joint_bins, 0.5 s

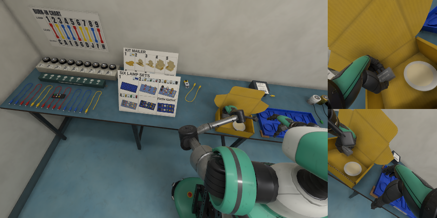R joints 18 73 -30 136 35 -66 57, 417 -232 963, 8 1 -100, 100 5 8, 96, tips 15 -10 124, 21 103 125, 4 103 125, -13 104 121, -28 102 103. L joints 51 20 -71 92 13 -72 64, 528 -19 868, 10 -1 -99, -99 10 -10, 31, tips 15 -24 124, 21 -69 126, 4 -69 125, -12 -69 121, -28 -65 109. Torso joints 315. Base. Camera -93 416 1746, 58 2 -82, 11 -99 5

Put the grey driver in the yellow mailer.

128 128 128 128 128 128 128 255 128 128 128 128 128 128 128 128 128 128 128 128 128 128 128 121 124 125 113 119 142 131 43 128 128 128 128 128 128 128 128 128 128 128 128 128 128 128 128 128 128 128
